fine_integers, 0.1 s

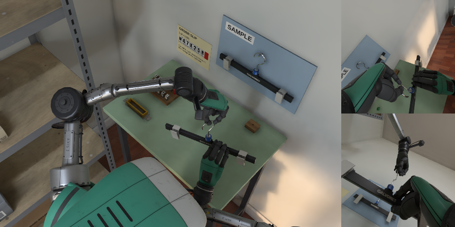R 503 -18 170, 100 4 3, -3 6 100, 18, tips 13 20 125, 20 52 126, 4 54 125, -13 54 122, -25 51 109. L 507 11 280, -1 3 -100, -68 74 3, 0, tips 16 -36 123, 16 -55 124, 7 -44 68, -10 -40 61, -21 -40 55. Base. Camera -115 -176 1144, 54 29 -79, 48 -88 0
50270,-1769,16953,11229,12435,12007,1845,1306,1959,12477,2038,5225,12603,364,5384,12536,-1292,5396,12217,-2545,5085,10884,50671,1145,28024,-11416,29244,480,0,1631,-3629,12259,1649,-5503,12376,664,-4360,6837,-972,-3992,6083,-2135,-3990,5461,0,0,0

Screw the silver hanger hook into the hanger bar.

50304,-1850,16978,11256,12420,12023,352,1530,4937,11628,1973,3828,12006,433,4870,12299,-1211,4959,12027,-2545,5085,10784,50824,1101,27884,-3197,31410,404,696,1530,-3029,12459,1560,-6221,12504,662,-4357,7117,-975,-3976,6331,-2126,-3968,5715,7,0,-2
